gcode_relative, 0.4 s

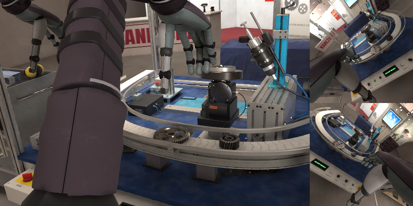R 500 -226 508, 0 0 -100, 100 0 0, 114, tips 15 -24 137, 21 109 141, 4 109 141, -13 110 136, -28 111 118. L 514 134 523, 0 0 -100, -100 0 0, 114, tips 15 24 137, 21 -109 141, 4 -109 140, -13 -110 136, -28 -111 118. Camera -10 -476 670, 80 49 -35, 49 -87 -9

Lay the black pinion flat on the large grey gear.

T1 G91 G1 X-0.1 Y-0.6 Z36.2
T2 G91 G1 X0.4 Y-0.7 Z36.6
